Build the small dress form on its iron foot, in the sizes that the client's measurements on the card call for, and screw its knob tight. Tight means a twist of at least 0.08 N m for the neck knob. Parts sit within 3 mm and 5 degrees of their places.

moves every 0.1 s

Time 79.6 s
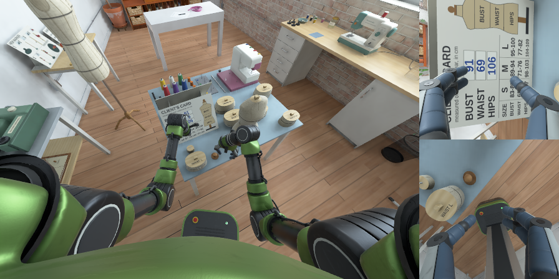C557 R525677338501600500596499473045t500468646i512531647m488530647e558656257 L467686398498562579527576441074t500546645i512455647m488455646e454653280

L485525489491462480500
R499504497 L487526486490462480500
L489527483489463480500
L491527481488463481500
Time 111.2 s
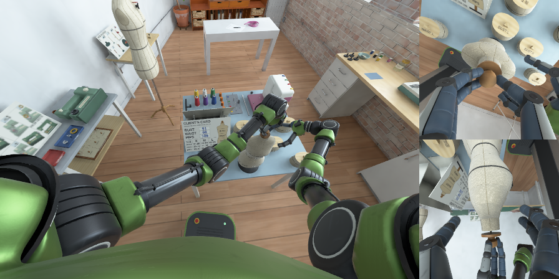C557 R600678368419557489513500401104t500439646i512560646m488560647e595638287 L582661366497600499589503546020t500519645i512482646m488481646e504622301

R480526496t500503499i500495500m500497499 Lt500488496i500513495
R485519497m500496499
R488514498t500504500m500495500 L499499498
R493508498t500504501i500496501
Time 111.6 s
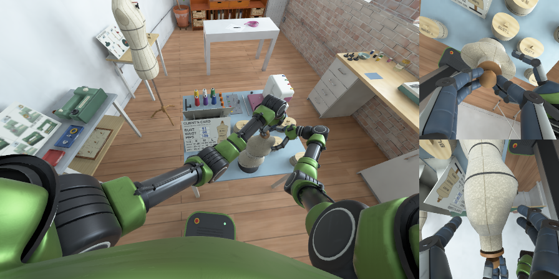C557 R595686367418557490512500401097t500442645i512556646m488556646e591640286 L582662366497600499589503546020t500519645i512482646m488481646e504622301

Rt500502500i500499500
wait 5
R498498498
hold
hold
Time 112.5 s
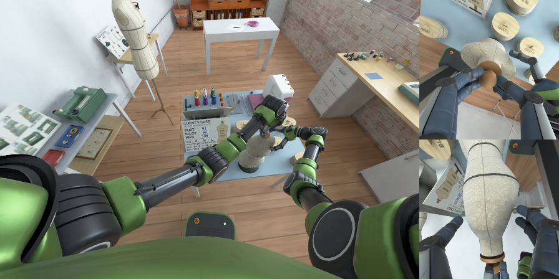C557 R594687367418557490512500401094t500444645i512555646m488555647e591641285 L582662366497600500589503546020t500519645i512482646m488481646e504622301

hold
Rt500505500i500495500m500496500 Lt500490497i500510496m500509497
Rm500495500 Lt500497499i500503499m500503499
Rt500505500i500494500m500495500 Lt500501500i500499500m500499500
Rt500505500i500494500m500495500 Lt500502500i500498500m500498500
